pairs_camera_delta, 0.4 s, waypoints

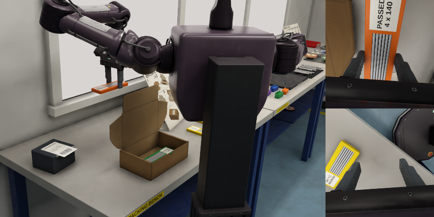R 239 78 1622, -4 93 35, 8 36 -93, 70. L -194 -100 1485, -2 93 36, -78 -24 58, 53. Base. Camera 737, 4 -93 -36

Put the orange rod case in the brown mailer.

R: position x=+0 y=+0 z=+0 rotation rx=+0.0 ry=+0.0 rz=+0.1 | L: position x=+153 y=-37 z=-43 rotation rx=-1.2 ry=-0.4 rz=-0.4 grip=-13
